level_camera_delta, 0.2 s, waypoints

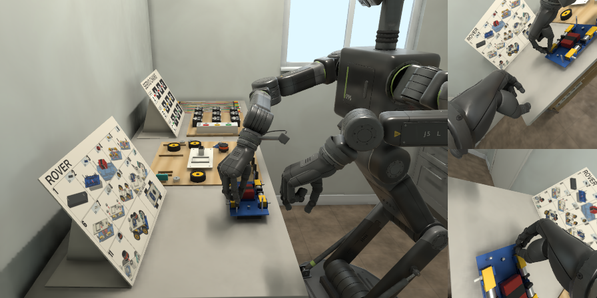R 37 471 813, 1 100 -1, -68 0 -73, 4, tips 15 37 124, 24 56 126, 7 56 125, -10 42 56, -22 42 51. L 166 399 645, 0 100 0, 97 0 -23, 15, tips 15 -26 124, 16 -68 125, 6 -44 74, -10 -40 66, -21 -39 60. Base. Camera 551, 0 38 93, 100 0 0

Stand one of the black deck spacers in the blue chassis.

R500520500501500500496t502508498i499496499m500496498r500501500l500500500 L500500500500500500499t500500500i500500500m500501500l500500499 B500500500
